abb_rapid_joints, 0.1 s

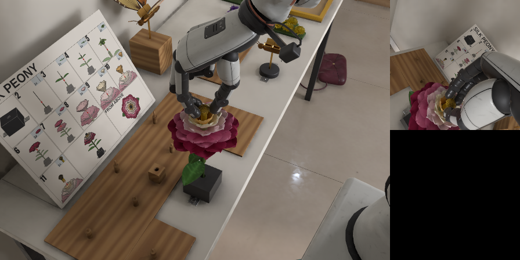R joints 16 -18 135 27 49 -87, 468 -1 1015, 2 -3 -100, 84 54 0, 14, tips 22 48 177, 34 84 178, 9 82 178, -14 59 87, -31 57 78. Torso joints 491. Camera 161 460 1540, 40 -55 -73, -82 -58 0
MoveAbsJ [15.5,-17.6,135.0,27.3,48.8,-87.3], vmax, fine, tool0;
g_MoveTo 13.7;
Set_thumb [21.7,47.7,176.6];
Set_index [34.2,83.7,178.1];
Set_middle [9.1,81.8,177.6];
Set_ring [-13.8,58.7,86.6];
Set_little [-30.6,56.9,78.3];
Set_torso [490.9];

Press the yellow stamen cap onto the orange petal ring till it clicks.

MoveAbsJ [15.6,-17.4,135.2,27.5,48.5,-87.5], vmax, fine, tool0;
g_MoveTo 0.1;
Set_thumb [22.3,51.5,175.7];
Set_index [33.6,81.3,177.3];
Set_middle [9.0,81.3,177.2];
Set_ring [-14.0,58.2,87.2];
Set_little [-30.2,56.9,78.2];
